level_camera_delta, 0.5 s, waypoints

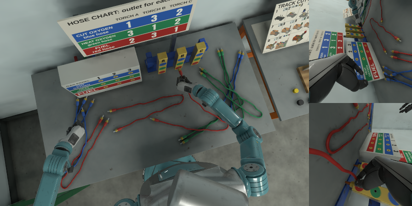R 156 1196 368, -3 63 77, -100 -2 -3, 0, tips 13 38 125, 16 53 126, 6 45 62. L -354 1019 90, -44 77 47, -73 0 -69, 9, tips 15 -30 124, 15 -64 125, 6 -44 74. Base. Camera 1274, 0 98 19, 100 0 0

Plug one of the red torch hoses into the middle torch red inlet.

R497498500498504499500t506533484i507466481m500500501 L500500501t500500500i500500500m500500500 B500501500
